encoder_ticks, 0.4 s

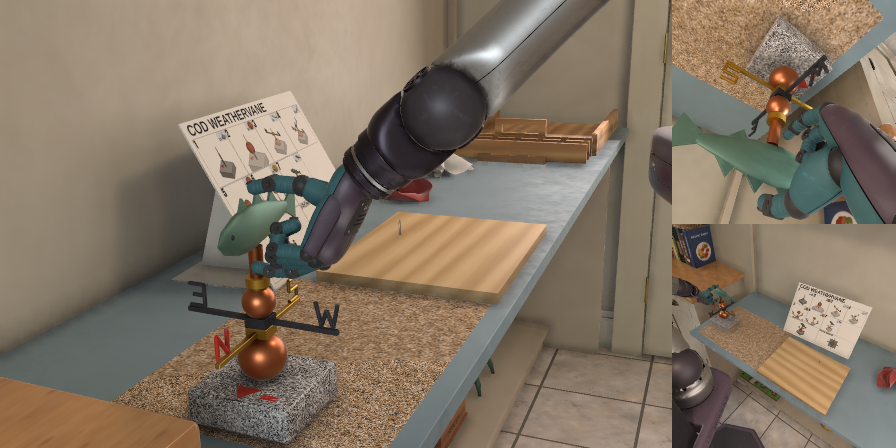R joints -58 52 -36 94 132 -16 114, 646 183 1020, 91 -41 -8, 0 18 -98, 47, tips 15 5 124, 15 89 125, 6 44 74, -10 40 66, -22 39 60. Torso joints 755. Base. Camera 557 988 1257, 1 -96 -28, -100 0 -3
1386,2636,1635,3114,3551,1863,3347,47,15,5,124,15,89,125,6,44,74,-10,40,66,-22,39,60,755,0,0,2048

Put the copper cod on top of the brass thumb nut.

1275,2579,1608,3192,3545,1819,3393,69,15,-10,123,15,103,125,6,44,74,-10,40,66,-22,39,60,755,0,0,2048
